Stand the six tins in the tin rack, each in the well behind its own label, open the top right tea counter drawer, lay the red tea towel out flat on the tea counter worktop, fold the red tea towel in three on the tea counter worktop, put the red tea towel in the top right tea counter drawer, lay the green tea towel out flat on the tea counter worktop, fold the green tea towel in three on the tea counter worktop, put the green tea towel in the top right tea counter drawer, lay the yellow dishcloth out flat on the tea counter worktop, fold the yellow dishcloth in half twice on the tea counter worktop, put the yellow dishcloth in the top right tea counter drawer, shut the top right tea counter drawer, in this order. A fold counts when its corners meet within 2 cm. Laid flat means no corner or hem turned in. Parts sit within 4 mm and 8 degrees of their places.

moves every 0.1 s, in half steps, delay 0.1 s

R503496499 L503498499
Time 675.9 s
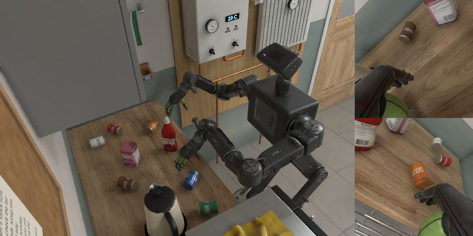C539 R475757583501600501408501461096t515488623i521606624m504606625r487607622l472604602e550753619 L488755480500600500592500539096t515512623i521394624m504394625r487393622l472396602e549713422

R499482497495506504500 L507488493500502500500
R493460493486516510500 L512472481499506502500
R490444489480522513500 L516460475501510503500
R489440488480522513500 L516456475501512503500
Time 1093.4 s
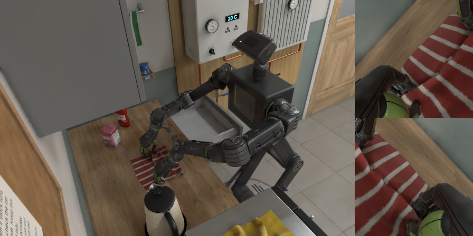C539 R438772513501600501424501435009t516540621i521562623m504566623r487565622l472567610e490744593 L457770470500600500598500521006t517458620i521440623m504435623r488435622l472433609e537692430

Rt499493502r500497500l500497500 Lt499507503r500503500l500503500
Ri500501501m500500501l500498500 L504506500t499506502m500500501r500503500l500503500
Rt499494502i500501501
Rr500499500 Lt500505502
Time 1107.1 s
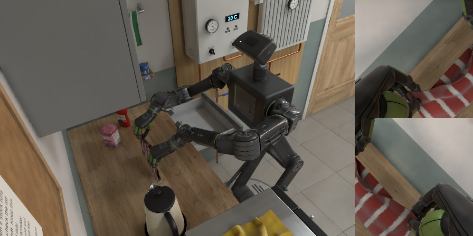C539 R432741511475595481432469434000t515544622i518559625m504556624r487552622l473555610e487738598 L452739467471595492594529514000t518452621i527441626m504447624r488449622l472447609e544678424

hold
hold
hold
hold
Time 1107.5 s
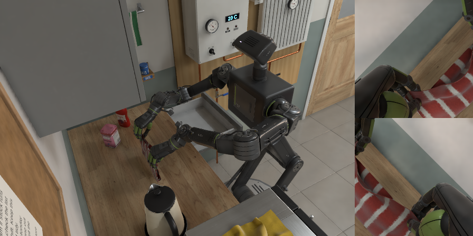C539 R431741511475595481432469434000t515544622i518559625m504556624r487552622l473555610e487738598 L452739467471595492594529514000t518452621i527441626m504447624r488449622l472447609e544678424

hold
hold
hold
hold
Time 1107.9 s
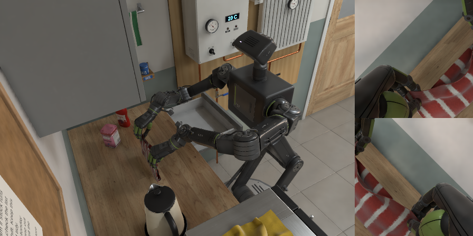C539 R431741511475595481432469434000t515544622i518559625m504556624r487552622l473555610e487738598 L452739467471595492594529514000t518452621i527441626m504447624r488449622l472447609e544678424

hold
hold
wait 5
R492500495496500507500 L494500494499502509500
R482502491491498511500 L486502489497502517500
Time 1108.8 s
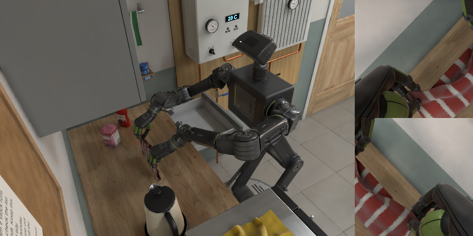C539 R431741511474594480432467434000t515544622i518559625m504556624r487552622l473555610e487738598 L451739466469595492594532514000t518452621i527441626m504447624r488449622l472447609e544679424

R479504489489498514500 L481504486496502518500
R479502489489498514500 L480504487496502518500
R480504490489498514500 L481504488496502518500
R480504490486498515500 L482504487496502518500
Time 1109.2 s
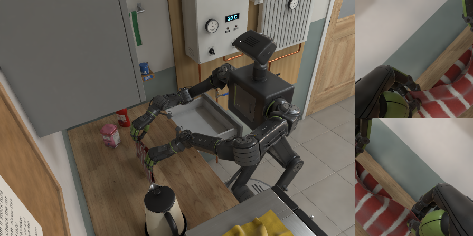C539 R425742508465589472437455436000t515545622i518559626m504556624r487552622l473555610e489741599 L445740464457589489589544511000t518452621i527441626m504447624r488449622l472447609e544685423

R480506490487500513500 L481506486497502520500
R478506491489500514500 L480506487497502520500
R479506489489500514500 L480508487496500518500e497530501
R480506490488502516500 L481508488496500518500
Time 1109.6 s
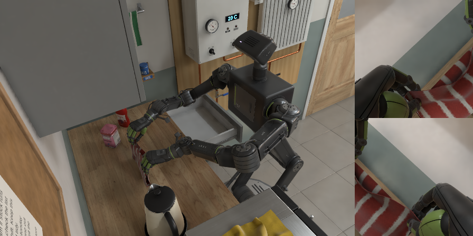C539 R420744506456583464443444440000t515545622i518559626m504556624r487552622l473555610e492745598 L440742461445582487582556509000t518452621i527441626m504447624r488449622l472447609e544692422

R480508490488502516500 L481510488496500518500
R480510490487502513500 L481510488497498520500
R480510490487502513500 L480510487497498520500
R482510491489502514500l499499500 L481510488496500518500
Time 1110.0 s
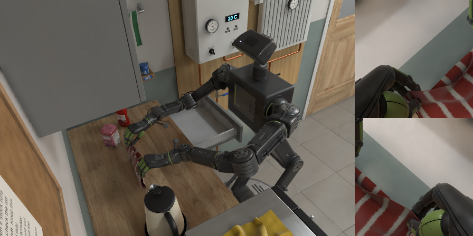C539 R414746503448574457448433447000t515545622i518560626m504556624r487552622l473555610e495749595 L435744458434574485573567508000t518452621i527441626m504447624r488449622l472447609e543701423

R490506494 L491506492497500512500
R497500498498500503500 L499500497
hold
hold
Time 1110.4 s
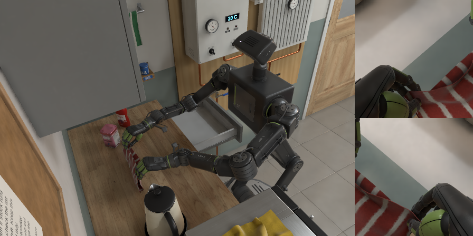C539 R412747502445570456451429449000t515545622i518560626m504556624r487552622l472554610e496750594 L433745457430570484570571507000t518452621i527441626m504447624r488449622l472447609e543704424

L503498499
hold
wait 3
R504496500
R506500501498500499500 L504498500498498499500
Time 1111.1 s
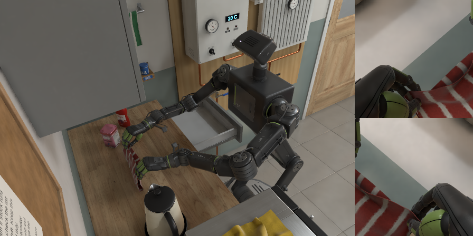C539 R413747502445571456451429449000t515545622i518560626m504556624r487552622l472554610e496750594 L433745457430570484570571507000t518452621i527441626m504447624r488449622l472447609e543704424

R516510508498496496500 L506502501497490498500
R527518514497492493500 L510506506492482497500e480498521
R533518518500494493500 L516510512490480496500e478500524
R537516521501498494500 L522510514490480496500e482504522
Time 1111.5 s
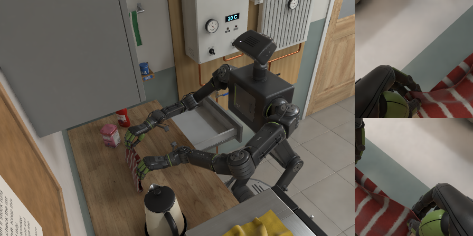C539 R417750504449572453450431448000t515545622i518560626m504556624r487552622l472554610e498751599 L434747458434570474570570511000t518452621i527441626m504447624r488449622l472447609e540704427

R539514520503500495500 L533514516493486496500e490506513
R539514517 L541516518497492493500
R539512517504500498500 L548518521500496493500
R539512517505500496500 L553520524500498493500
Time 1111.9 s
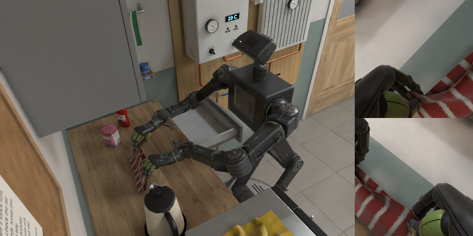C539 R425754508451574454448433447000t515545622i518560626m504556624r487552622l472554610e503753604 L442750462439572467572568515000t518452621i527441626m504446624r488449622l472447609e539706428

R536514518 L555522525500500493500e505506496
R533514516504500498500 L548520521501500494500
R521508508 L529510511
R508500503
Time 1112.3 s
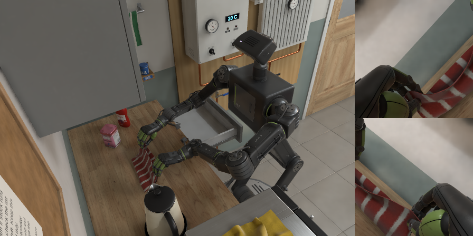C539 R432757512453576456447436445000t515545622i518560626m504556624r487552622l472554610e507755607 L452755467442575467575565515000t518452621i527441626m504446624r488449622l472447609e540707427

hold
L501498498
hold
hold
R516510508501500498500 L517508506499500497500
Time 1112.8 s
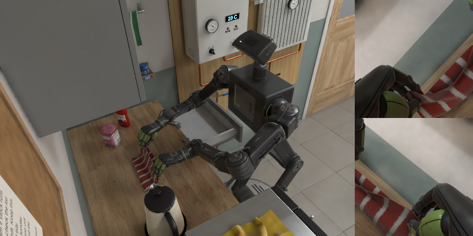C539 R431757512453576456447436445000t515545622i518560626m504556624r487552622l472554610e507755607 L452755467442575467575564515000t518452621i527441626m504446624r488449622l472447609e540707427

R529522514505500496500 L529522514501500494500
R535526515505500496500 L537528516501500494500
R534524517505500496500 L535524515501500494500
R534524517506500494500 L535522515500502493500e503508499
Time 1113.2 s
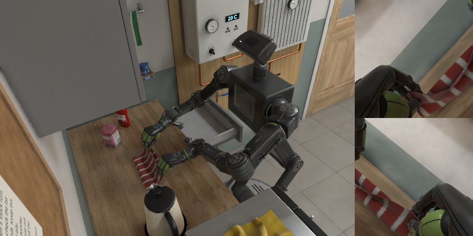C539 R437762514455579458445438443000t515545622i518560626m504556624r487552622l472554610e512756611 L457760469445577468577561516000t518452621i527441626m504446624r488449622l472447609e541711427

R535522515506500494500 L537522516501500491500e499504502
R537520516506500494500 L537522516503500492500e501510503
R539518517506500494500 L537520516503500492500e502510501
R539516517506500494500 L539516517501500491500e501508503
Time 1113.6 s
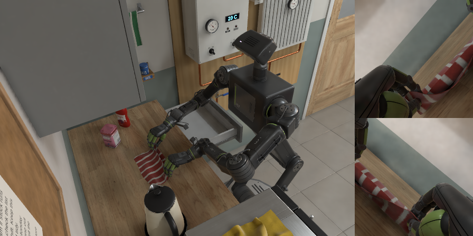C539 R445767518458582461443443441000t515545622i518560626m504556624r487552622l472554610e517757615 L465765473450581469581557516000t518452621i527441626m504446624r488449622l472447609e541712427

R534516517506500494500m501492497 L537516516501500491500t501476487i493520492e501510503
R521508511t503517492i502485494m501496498r500503500l500503500 L524510510t500485492i494515494m500502498r500497500l500496500e502508501
R510504504t501499500i502496498m500503500r500509500l500507500 Lt499503500i497505498m500495500r500491500l500491500e500502500
Rt500487503i503503500m500507501r500508499l500510500 Lt498517503i498498499m500491501r500492499l500488500
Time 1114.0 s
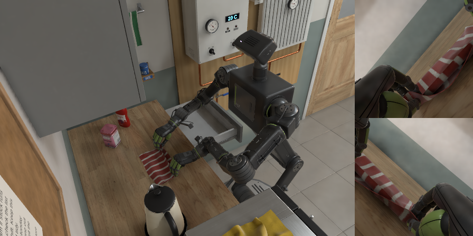C539 R451770521461585464441447439000t516544622i519560626m504556624r487553622l472555609e520757618 L471768476453583470583553516000t517452621i523440626m504446624r488447622l472445609e541714428

Rt499484503i502504500m500507501r500509500l500508500 Lt498519504i497496500m500490502r500490500l500492500
Rt499486502i501505500m500505501l500506500 Lt498517503i498495500l500495500
Rt499492501i500502500 Lt499506501
Rt499493501 Lm501500500
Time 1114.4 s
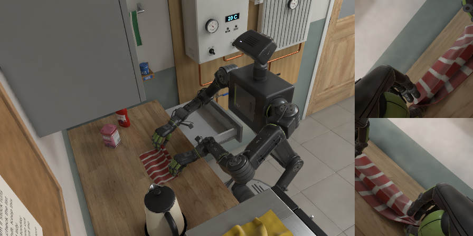C539 R450770521461585464441447439016t515533624i521564625m504564626r487564622l472565610e520757618 L471768476453583469583553516018t515469624i521436625m504436625r488436621l472435609e541713428

Rt499488501i500505500m500505500r500506500l500506500 Lt500507500i500495500m500496500r500495500l501494500
R504500500t499486501i500506500m500506500r500506500l500506500 L504498500t500510500i500494500m500494500r500494500l501493500
R508498503t500485501r500505500 L508496503t500511500m500495500
R515490507t500486501 L515486507t500510501
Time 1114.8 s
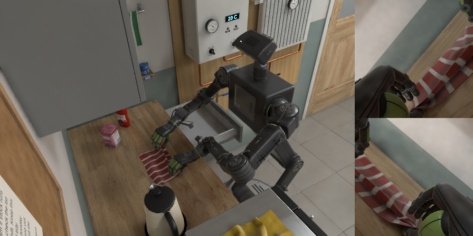C539 R450769521461584464441446439026t515528623i521569625m504569626r487569622l472571610e520757618 L471767476453583469583553516027t515473624i521431625m504431626r488431622l473428610e541713428

R523478512t500487501 L523474512t501509501
R527464517e500480526 L528462515t501503501
R529454518t500501500e495476527 L530454516t500497500
R524444515t500507500e485476521 L525444513501500498500t500495500
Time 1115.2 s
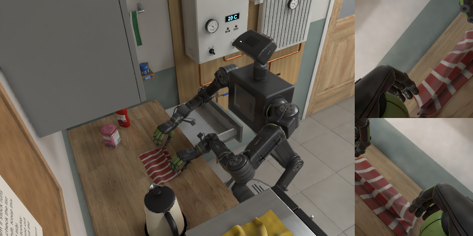C539 R455764524461585464441447439040t515515624i521570625m504570626r487570622l472572610e521753623 L476762479453583470583553516036t515481625i521430625m504430625r488430622l473427609e541711427

R517442511504498498500t500508500e473476514 L516440508504502493500
R507450504511498490500 L507448500510506487500
R500464500515500483500 L501464494514508481500
R497472498517500480500 L499474490518510476500e524462473
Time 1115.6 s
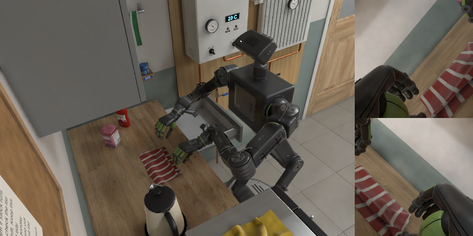C539 R457753526465588468439453436032t515523624i521570625m504570626r487570622l472572610e512748624 L478751480458587475587546516032t515477625i521430625m504430626r488430622l473427609e543704423

R496476500518498478500 L500478488518510476500
R496482500518498478500 L500482486517510477500
R494484499517498480500 L498486485517510477500
R490488496519498481500 L496488481518510476500
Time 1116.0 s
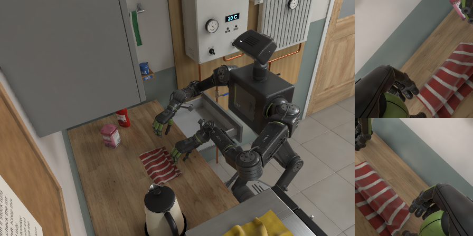C539 R456750527480596480433472431032t515523624i521570625m504570626r487570622l472572610e501742619 L478748478474596489595528514032t515477625i521430625m504430626r488430622l473427609e549698418

R489490495518500483500 L495490478517508477500
R493494496510500487500 L498494485510506487500
L501496494
L504498500500500500500
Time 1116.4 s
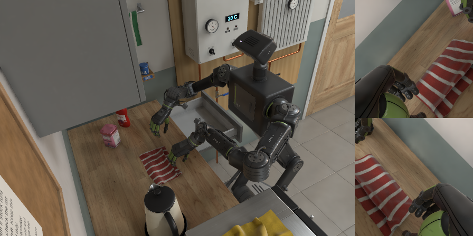C539 R454749526491599490431486429032t515523624i521570625m504570626r487570622l472572610e495739614 L477747475486599499599514510032t515477625i521430625m504430626r488430622l473427609e553696415

hold
hold
hold
L499500497
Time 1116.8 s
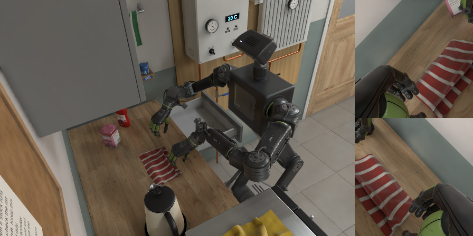C539 R454749527491599489431486429032t515523624i521570625m504570626r487570622l472572610e495739614 L478746476486599499598514510032t515477625i521430625m504430626r488430622l473427609e553696415

hold
hold
hold
R496512488503502499500l500501500 L490514501501498498500
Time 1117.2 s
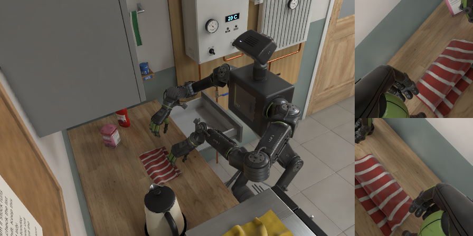C539 R454749527491599489431486429032t515523624i521570625m504570626r487570622l472572610e495739614 L477747475486599499598514510032t515477625i521430625m504430626r488430622l473427609e553696415

R489526476504504498500i500501500r500501500 L477528500499494497500r500499500
R485534474504504498500 L472536499499494497500e477516518
R488534478504504498500t500499500m500501500 L474536500501494498500t500501500i500499500m500499500l500499500e481516516
R493534481504504498500 L480536502501494498500e479516518
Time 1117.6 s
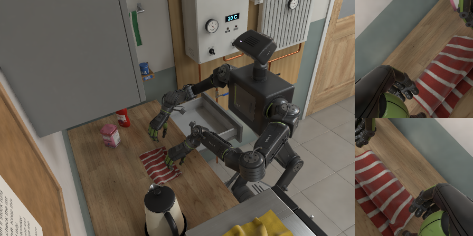C539 R451756522493599493429490430033t515523625i521571625m504570626r487571622l472573610e494742608 L471754475489599499598512514032t515477625i521430625m504430626r488429622l473427609e548699418

R497534486503504499500 L489536503499494497500
R499538490501504498500 L493538503500494500500
R500536493500504500500 L494538501500496500500
R501542494 L499542502500498500500
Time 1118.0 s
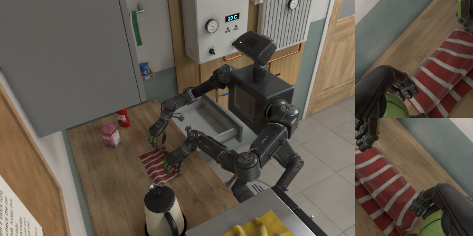C539 R450763520494600494427491432034t515522625i521571625m504571626r487571622l472573610e495745606 L469761476490599498598511518034t515478625i521429625m504429626r488429622l473427609e546702421

R503538495500502500500 L500540500500498500500
R504524498500502500500 L503524499
L503506499
hold
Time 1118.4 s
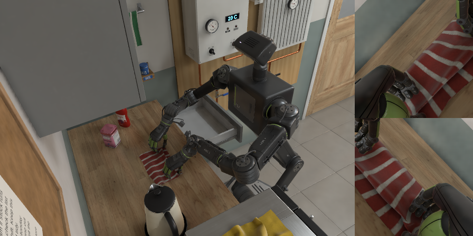C539 R450770519494600494426491433034t515522625i521571625m504571626r487571622l472573610e498748605 L469768476490599498598510519034t515478625i521429625m504429626r488429622l473427609e545707422

hold
hold
R500500500 L503500499
R500502500t500501500m500499500r500497500l500498500 L504502500t500498500m500501500r500504500l500504500
R503502499t501508498i500496499m500497499r500494500l500494500 Lt500491498i500504499m500502499r500506500l500506500
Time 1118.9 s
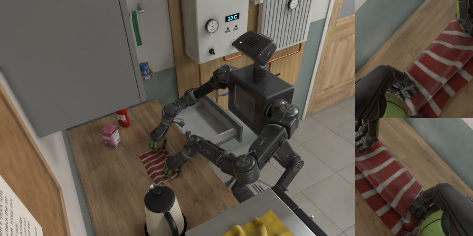C539 R450770519494600494426491433034t515523625i521571625m504571626r487571622l472573610e498748606 L469769476490599498598510519033t515477625i521429625m504429626r488430622l473427610e545708422

Rt502519495i500491498m500495498 Lt500497500i500503500m500503500r500502500l500502500
Rt503526492i499486497m500493498r500496500 Lt501491498i500504499m500503499r500503500l500503500
R501498498t502521493i499489497m500494498l500498500 Lt500500501i500503500m500504500r500501500l500501500
Rt501513496i500492498m500494499r500497500l500497500 Lt500497500i500501500m500501500r500503500l500504500
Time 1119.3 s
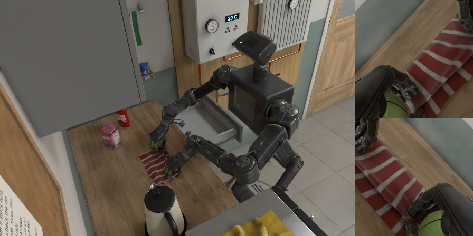C539 R450771519494600494426491433002t517545619i520560623m504564623r487565622l472567610e498749605 L469769476490599498598510519021t516469624i521433625m504433625r488434622l473432610e545708422

R501496498t500506498r500496500l500496500 L500498500t501489497i500506499m500503499r500503500
Rt500502500i500495499r500496500l500496500 Lt500497499i500501500m500501500r500503500l500503500
Rt499498502i500497500m500499501r500496500l500496500 Lt500491497i500504499m500503499r500503500l500502500
Rm500499501 Lt499506502i500501501m500502501r499500500l500500499
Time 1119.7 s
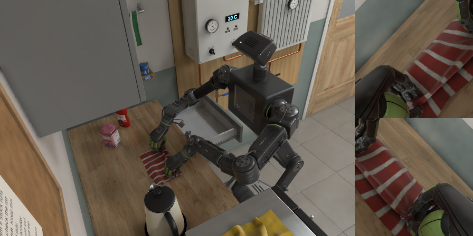C539 R450771519494600494426491433001t517544620i521560624m504561624r487560622l473562610e498749605 L469769476490599498598510519013t516464622i521437624m504435624r488438622l473436610e545708422

R501498498t499499501i500497500r500497500l500498500 Lt500501500i500500501m500499500r500501500l500501500
Rt499498501i500498500m500498500r500497500l500497500 L501496498t499506502i500500501m500501501r500499500l500499500
Rt499496501i500499500m500499500 Lt500494499i500503499m500502500r500503500l500503500
Rt499496501i500500501 Lt500503501i500501500m500502500r500499500l500499500
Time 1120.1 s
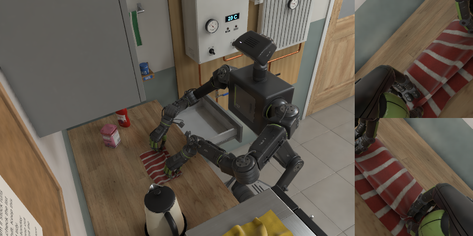C539 R450771519494600494426491433003t516541622i521558624m504559624r487557622l473558610e497749605 L469769476490599498598510519013t515466623i521438625m504437625r487438622l473436609e545708422

Rt500498501r500499500 Lt501496499i500504499r500504500l500504500
Rt500504499i500498499m500499500 Lt500502501i500501500m500503500r500501500l500501500
R501498498t501506499i500496499m500498500r500499500l500499500 L500498500t500493498i500503499m500502499r500504500l500504500
Rt500503499i500498499 Lt501484494i500507497m500505498
